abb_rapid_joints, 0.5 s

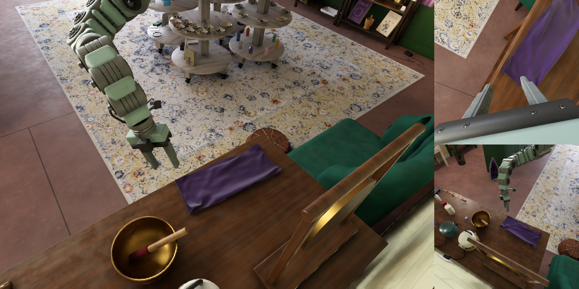R joints 45 -5 29 35 70 -30 42, 356 -107 108, 22 21 -95, 67 68 30, 60. Torso joints 566. Base. Camera 854 -315 775, -52 43 -74, 59 80 5
MoveAbsJ [44.7,-5.1,29.1,34.5,69.8,-29.9,41.8], vmax, fine, tool0;
g_MoveTo 60.4;
Set_torso [566.1];
Set_base [0.0,0.0,0.0];

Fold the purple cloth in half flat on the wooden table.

MoveAbsJ [41.1,-4.0,29.7,36.1,67.4,-32.8,51.9], vmax, fine, tool0;
Set_torso [564.8];
Set_base [-0.1,0.0,0.0];
